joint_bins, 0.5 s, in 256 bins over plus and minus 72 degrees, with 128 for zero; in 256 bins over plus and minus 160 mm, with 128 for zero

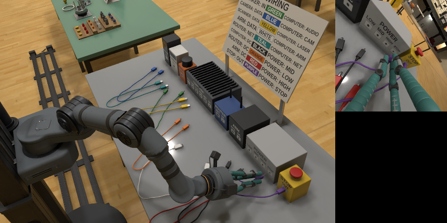R joints 21 39 67 85 -57 -64 136, 680 -427 53, 91 -2 -41, 41 -1 91, 16. Torso joints 711. Base. Camera 241 -915 963, 23 70 -67, 90 -42 -12

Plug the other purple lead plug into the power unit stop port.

127 129 127 130 129 128 126 13 128 128 122 128
